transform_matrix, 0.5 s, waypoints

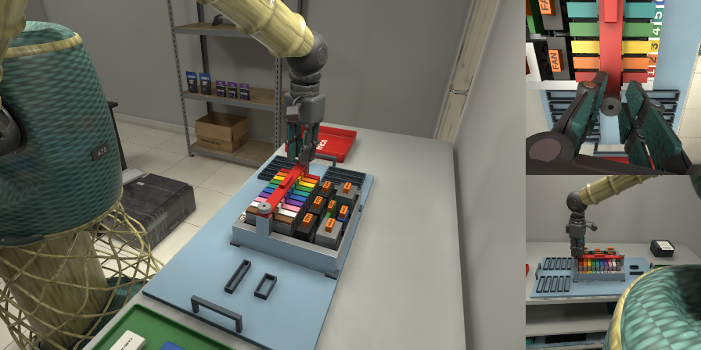R 696 92 1019, 0 0 -100, -89 46 0, 25. Base. Camera 784 -605 1372, -22 83 -51, 97 25 -1
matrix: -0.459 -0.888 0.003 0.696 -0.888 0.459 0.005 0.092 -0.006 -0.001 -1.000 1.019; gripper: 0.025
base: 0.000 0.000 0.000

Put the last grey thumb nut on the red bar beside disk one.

matrix: -0.746 -0.666 -0.007 0.692 -0.666 0.746 0.002 0.094 0.004 0.006 -1.000 1.018; gripper: 0.000
